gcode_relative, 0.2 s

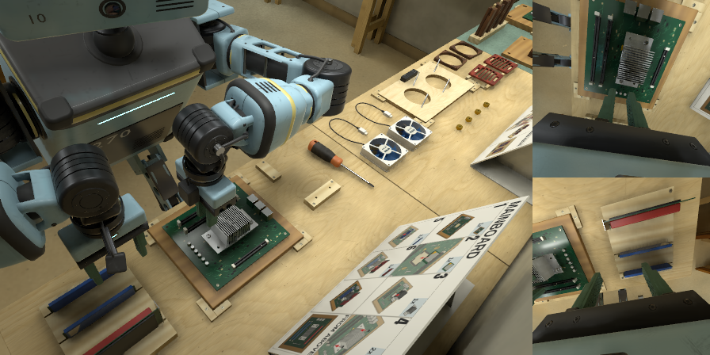R 413 -186 132, 0 0 -100, 1 -100 0, 70. L 417 -11 119, 0 0 -100, 100 1 0, 20. Base. Camera 779 -249 721, -45 49 -75, 66 74 8

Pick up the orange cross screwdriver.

T2 G91 G1 X-0.5 Y1.8 Z0.4
